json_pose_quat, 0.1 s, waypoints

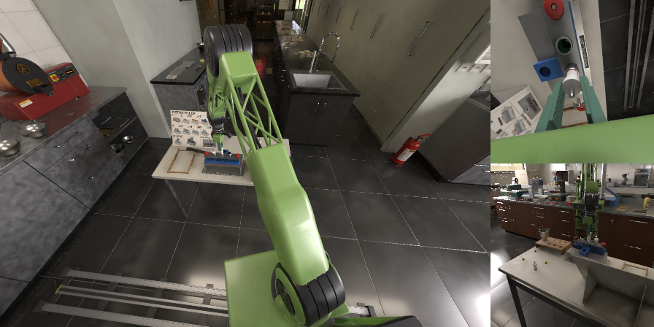R 875 180 210, 0 0 -100, -96 29 0, 28. Base. Camera 19 179 938, 68 -13 -72, -19 -98 0
{"arm": {"position": [0.875, 0.180, 0.210], "rotation": [0.000, 0.596, -0.803, 0.000], "gripper": 0.028}, "base": [0.000, 0.000, 0.000]}

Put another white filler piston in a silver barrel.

{"arm": {"position": [0.873, 0.181, 0.192], "rotation": [0.000, 0.600, -0.800, -0.001], "gripper": 0.016}}
